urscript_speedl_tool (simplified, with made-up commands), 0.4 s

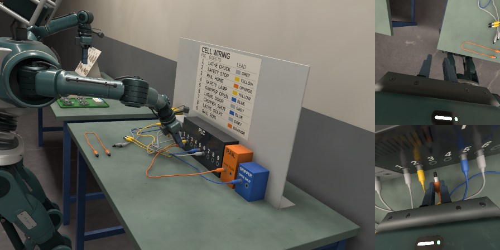R 24 512 1384, 45 86 23, 47 -1 -88, 13. L -483 258 1716, 0 100 0, 47 0 -88, 28. Base. Camera 572, 3 29 96, 99 -11 0

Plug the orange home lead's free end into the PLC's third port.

right: speedl(in_tool([0.008, -0.001, 0.006, 0.00, 0.00, 0.01]), a=5)
right: rq_move(255)
left: speedl(in_tool([0.000, 0.000, 0.000, 0.00, 0.00, 0.00]), a=5)
left: rq_move(190)
set_base([0.000, 0.000, 0.000])
